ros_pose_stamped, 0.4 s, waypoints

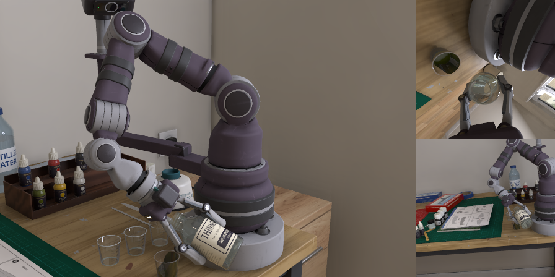R 120 45 75, -56 45 -69, -80 -9 59, 48. Camera 554 437 379, -72 -64 -26, -67 74 1
pose: {position: {x: 0.1198, y: 0.0450, z: 0.0749}, orientation: {x: 0.629, y: -0.671, z: -0.388, w: 0.056}}
gripper: {position: 0.0480}

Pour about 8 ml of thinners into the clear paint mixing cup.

pose: {position: {x: 0.1199, y: 0.0494, z: 0.0640}, orientation: {x: 0.619, y: -0.658, z: -0.427, w: 0.041}}
gripper: {position: 0.0358}
